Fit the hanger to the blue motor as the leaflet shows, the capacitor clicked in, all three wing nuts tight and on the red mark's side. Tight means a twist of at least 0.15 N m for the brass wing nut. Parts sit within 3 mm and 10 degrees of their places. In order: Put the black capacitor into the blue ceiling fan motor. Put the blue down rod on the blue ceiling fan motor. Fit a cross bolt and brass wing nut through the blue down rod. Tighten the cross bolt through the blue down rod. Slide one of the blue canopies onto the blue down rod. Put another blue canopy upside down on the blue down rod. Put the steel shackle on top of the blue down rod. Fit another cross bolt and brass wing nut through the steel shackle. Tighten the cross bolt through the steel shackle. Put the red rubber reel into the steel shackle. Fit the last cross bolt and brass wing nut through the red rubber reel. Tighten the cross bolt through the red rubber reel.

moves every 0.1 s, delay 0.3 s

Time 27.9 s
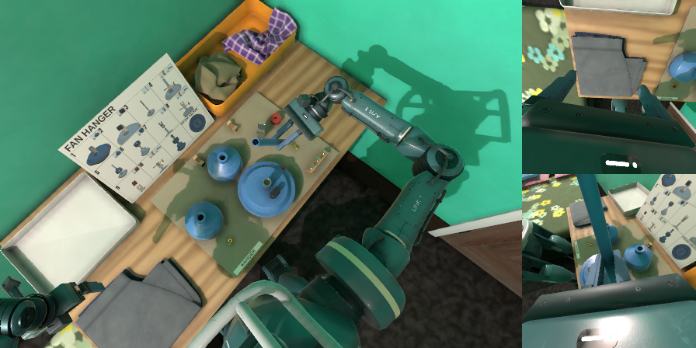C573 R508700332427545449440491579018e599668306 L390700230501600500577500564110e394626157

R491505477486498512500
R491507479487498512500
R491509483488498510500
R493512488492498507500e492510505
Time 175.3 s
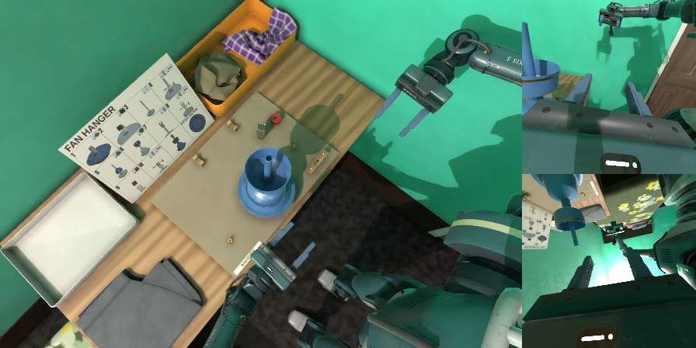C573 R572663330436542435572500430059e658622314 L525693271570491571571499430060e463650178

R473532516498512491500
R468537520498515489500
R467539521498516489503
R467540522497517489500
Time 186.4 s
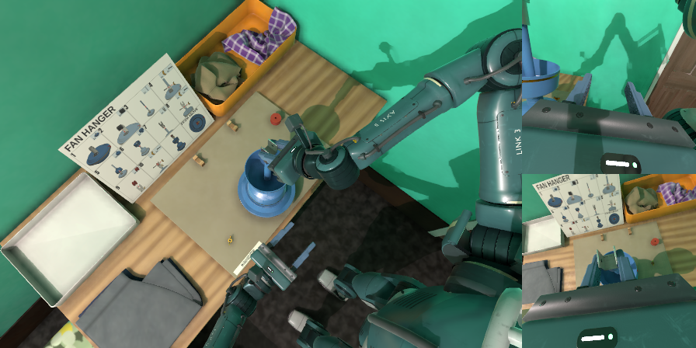C573 R501667317446571545564501577028e592603328 L525693271570491571571499430060e463650178

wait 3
R500506499
R500512499
R501515500
R500514500
R500512500
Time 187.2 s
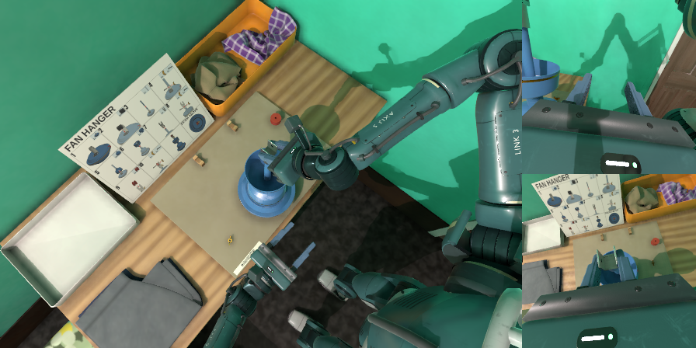C573 R501668318446571545564501577028e592604328 L525693271570491571571499430060e463650178

R500508499
R500504500e500508503
R500502500e501510504
hold
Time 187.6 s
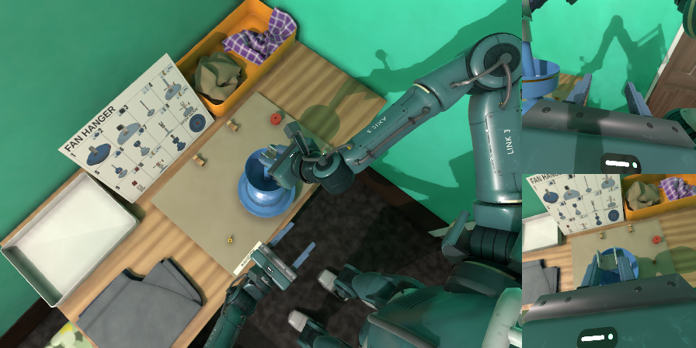C573 R501675317446571545564500577028e590607329 L525693271570491571571499430060e463650178

hold
R500501500499500500515
R500501500499500500510
hold
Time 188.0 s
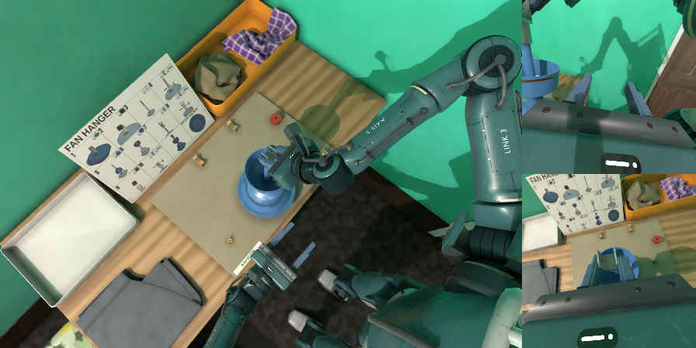C573 R501675317445571545564500577028e590610330 L525693271570491571571499430060e463650178

hold
R500499499500500500507
R503496498 L504496497
R506492495500500500509 L509492494
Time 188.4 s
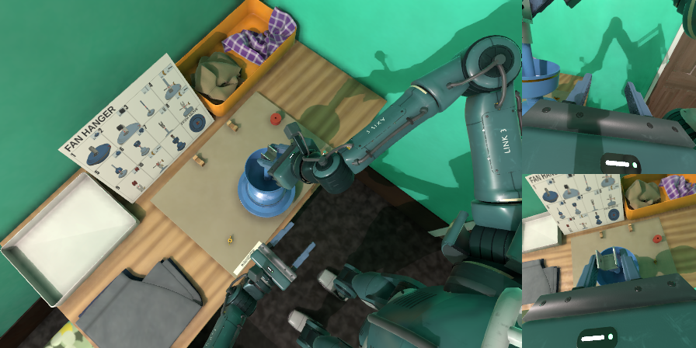C573 R501676317446571544564501577038e590610330 L525693271570491571571499430060e463650178

R512485491 L516484489
R516480487 L521479485
R519474485 L522478485
R519470485e516484495 L518482487
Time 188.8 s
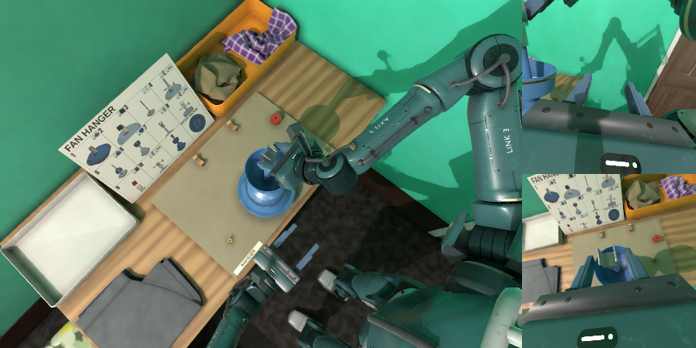C573 R503673316445571544564501577052e591609330 L528690269570491571571499430060e463650176

R516461488e518481493 L513487491
R512453490e517480491 L509491494
R508449493e516481490 L505496497
R506449496e514483490 L502498499
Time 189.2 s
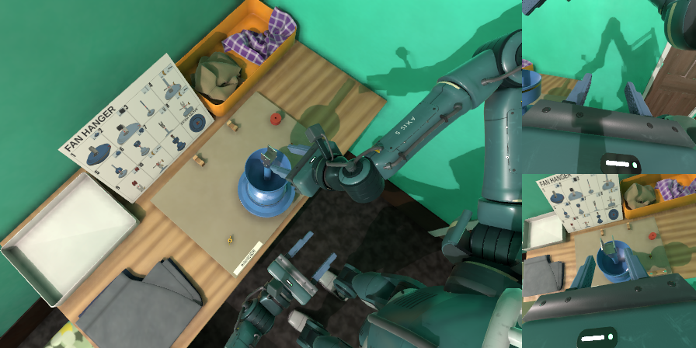C573 R510662310445571544564501577052e597605329 L536682263570491571572500430060e462648170

R504448497e512484490
R502449498e508485490
R500448500501500500500e505485489
R498448501e502485489
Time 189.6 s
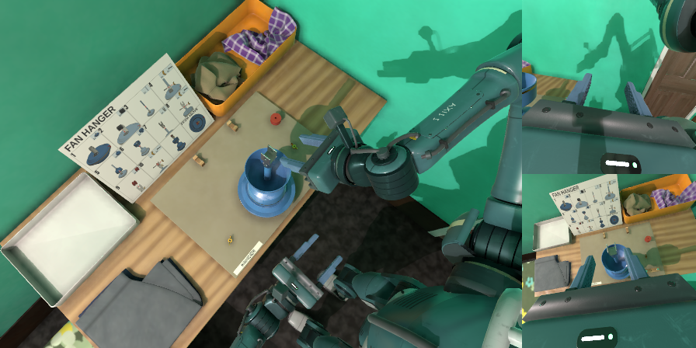C573 R513643307445571544564501577052e605597326 L537680262570491571571499430060e462648168

R496448503e498485489
R495449504e496485488
R494458505
R494466505
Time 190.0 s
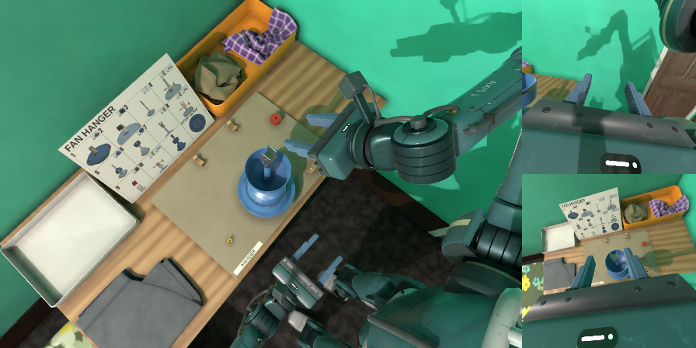C573 R513618307445571544564501577052e607590321 L537680262570491571571500430060e462648168

R493477505
R494486504
R496494503
R498497502
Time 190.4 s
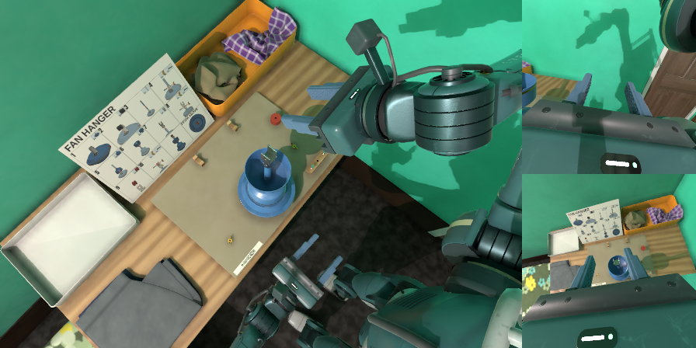C573 R511602309445571544564501577052e605585317 L538680262570491571571500430060e462648168

hold
hold
hold
hold
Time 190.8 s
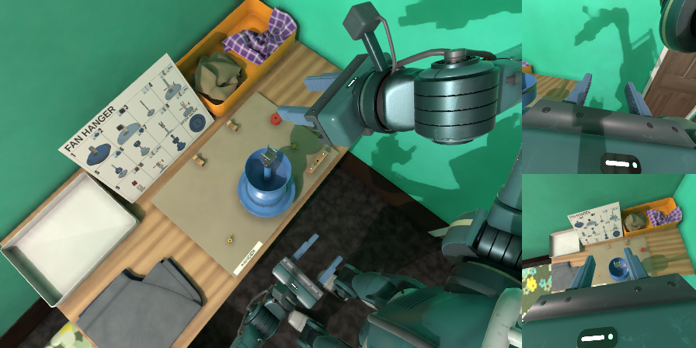C573 R510599310445571545564501577052e604584316 L537680262570491571571500430060e462648168

hold
L499500500
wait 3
B501499500
B502496500
B504491500
B506485500
B508480500
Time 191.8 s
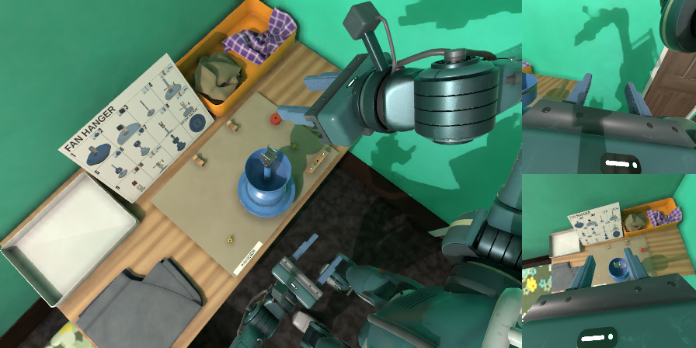C573 R510599310445571545564501577052e604584316 L537680263570491571571500430060e462648168

B510476499
B511473499
B512470500
B513467500
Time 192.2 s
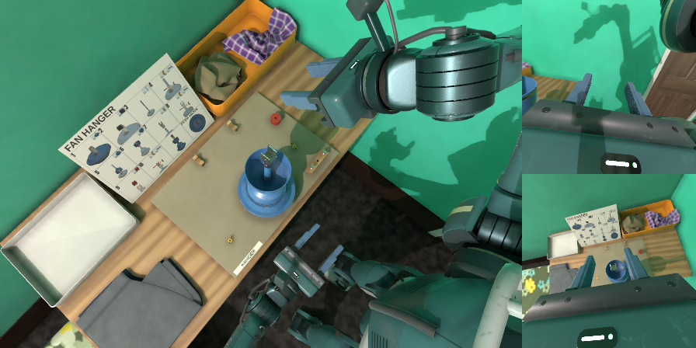C573 R511599317445571545564501577052e605584322 L539680270570491571571500430060e463648174

B515464500
B516462499
B516461499
B515461499
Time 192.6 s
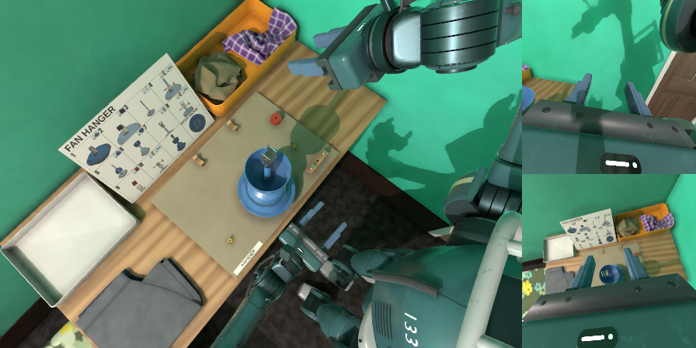C573 R515599331445571545564501577052e608584335 L542680283570491571571500430060e466648187

B515462500
B515463500
B514465500
B513467499
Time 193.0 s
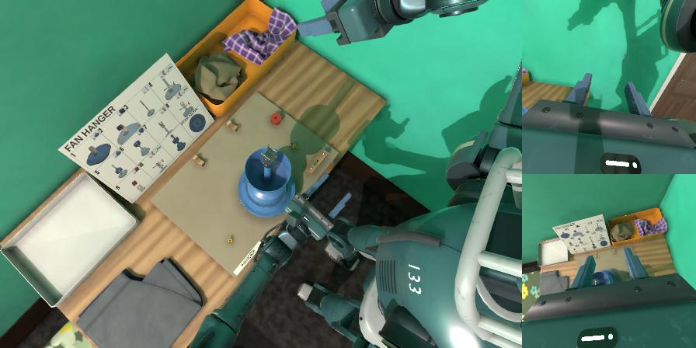C573 R518599347445571545564501577052e612584352 L546680299570491571571499430060e470648205

B512471499
B511474499
B509478500
B507482500
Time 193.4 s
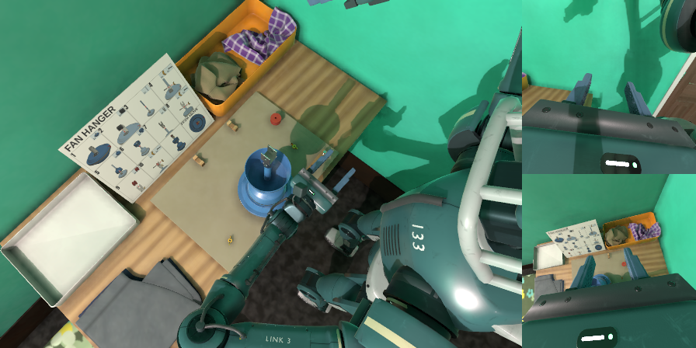C573 R523599364445571545564501577052e616584368 L550680316570491571571500430060e474648220

B505487500
B503492500
hold
hold
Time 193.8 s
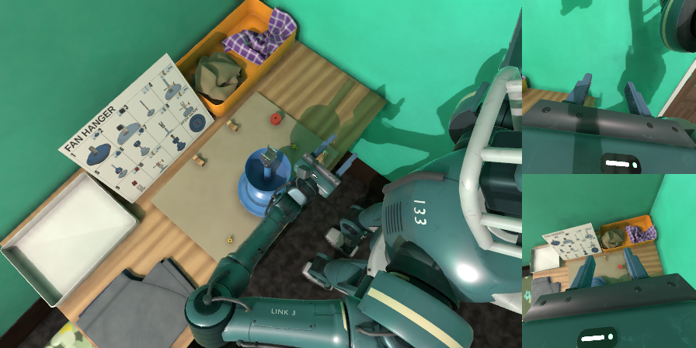C573 R525599373446571545564501576052e619584378 L552680325570491571571499430060e476648231

hold
hold
hold
R500508500498500499500
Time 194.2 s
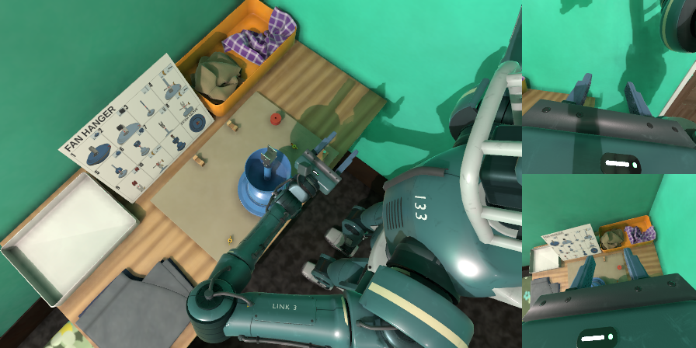C573 R525599374445571545564501577052e619584380 L552680326570491571571500430060e477648233

R500518499496501497500
R499534499492502494500
R499546500489503492503
R499554500486504491500e493514511
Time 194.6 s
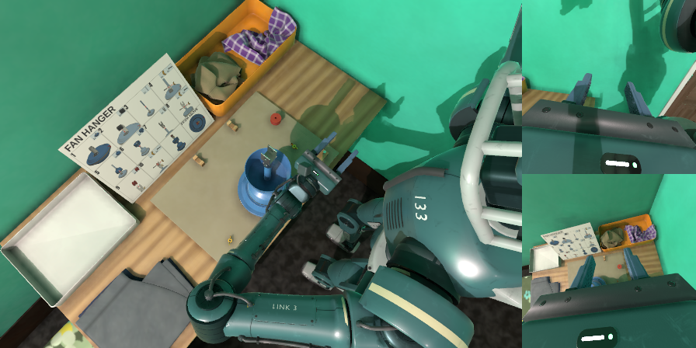C573 R525601374446572544564502576052e619585380 L552680326570491571571500430060e477648233

R500556499486504491494e493514510
R500557498487504491500e491516511
R500557498487504491494e490518512
R500556498487504492500e490519511
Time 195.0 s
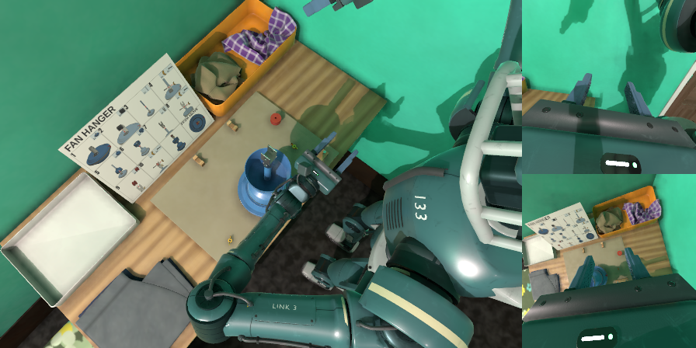C573 R525620374457584533569507573055e616590384 L552680326570491571571499430060e477648233

R501556498488504492500e489520510
R501556498488504492500e487520509
R500555497488504492495
R500556497489504492500
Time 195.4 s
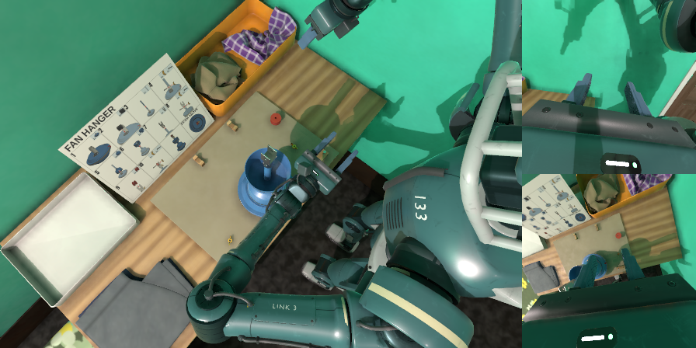C573 R525641373468592521573510567045e612597389 L552680326570491571571500430060e477648233

R500556497489504492497
R500555497489505492500e485523506
R500555497489505492500e483523504
R501555496490505492500e484525504
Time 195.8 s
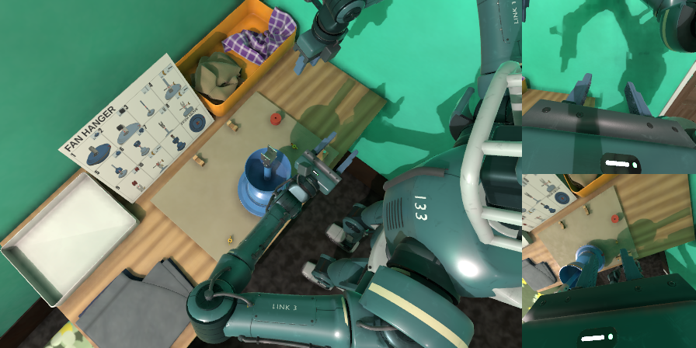C573 R525668372482598504579512560037e607606393 L552680326570491571571500430060e477648233

R501554496490504493495e484528503
R501554495490504493500e484529502
R501554495490505493500e482531500
R501554495490505492500e481532498
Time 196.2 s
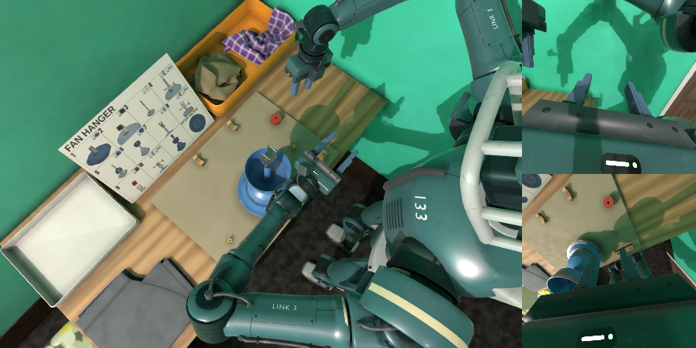C573 R525691370493599490584511552032e600616395 L552680326570491571571500430060e477648233

R501554494490504492500
R501554493490504493500
R501553493490505493500
R502554492490505492500
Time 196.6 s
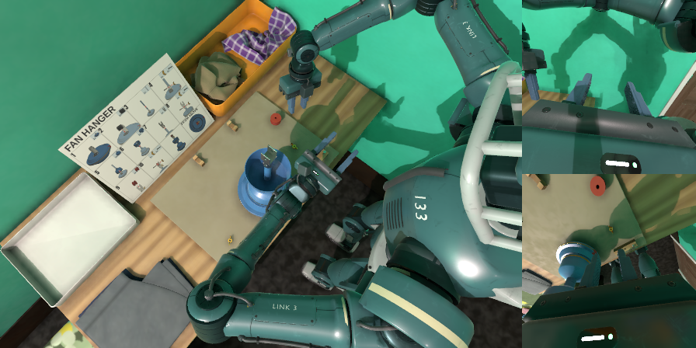C573 R526714368503597475589508545032e592629395 L552680326570491571571500430060e477648233

R502552491490504492500e481541484
R502547491491504493500e484537483
R502538493492503494500e486533482
R502527494494502496500
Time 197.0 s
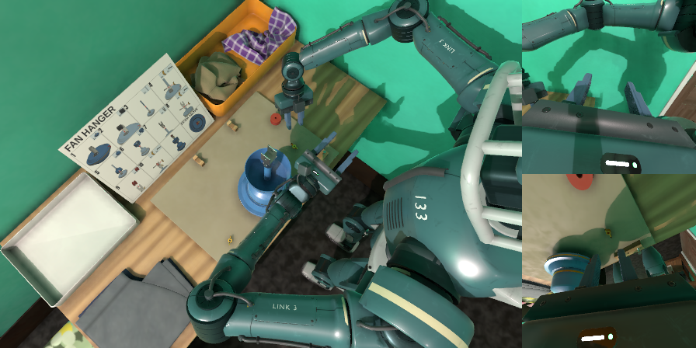C573 R526737365512591461592504538032e585646391 L552680326570491571571500430060e477648233

R501517496497502498500
R501509498499501499500
R500504499
hold
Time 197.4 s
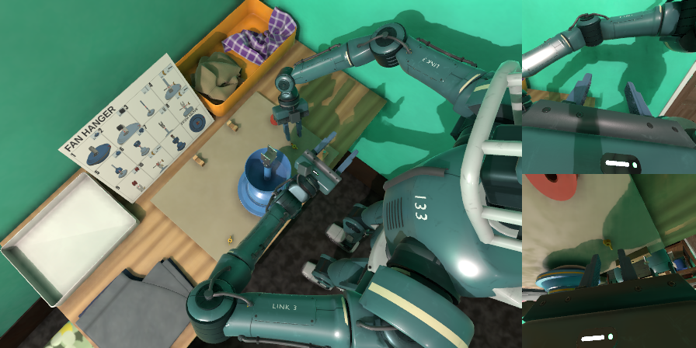C573 R527751363517585451594501535032e579660384 L552680326570491571571500430060e477648233

hold
hold
hold
hold
R500501500500498500500
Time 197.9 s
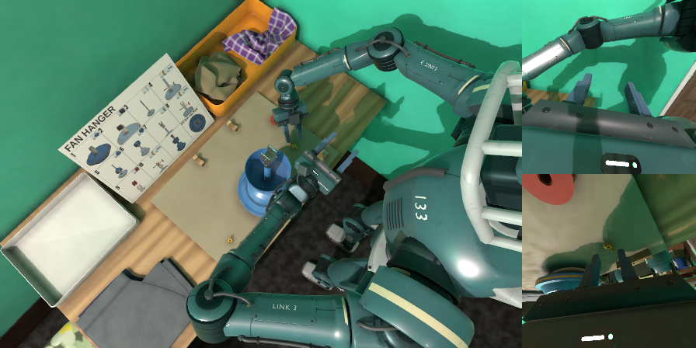C573 R527753362518585450594500534032e578663383 L552680326570491571571500430060e477648233

R501504498500496500500
R501507495500492499500
R502510493500488499500
R503513492500489500500
R504514492500492500500
R504512493500495500500
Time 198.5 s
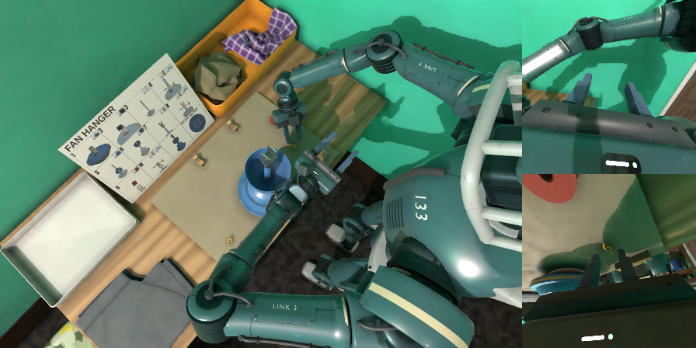C573 R528754361520585451593500538032e576664381 L552680326570491571571500430060e477648233

R503509495
R501506497
hold
R500501500
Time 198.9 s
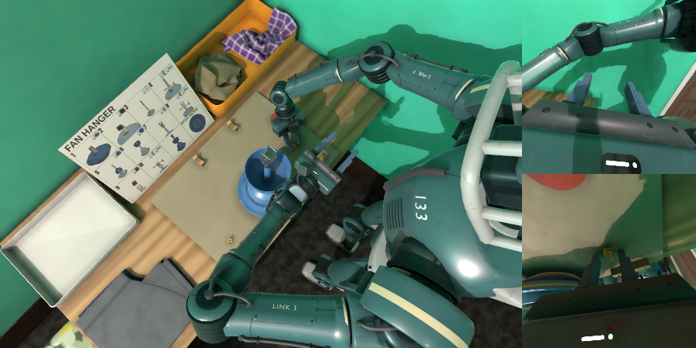C573 R529760358527584454586500551032e573668376 L552680326570491571571500430060e477648233

hold
R500501500500501500468
hold
hold
hold
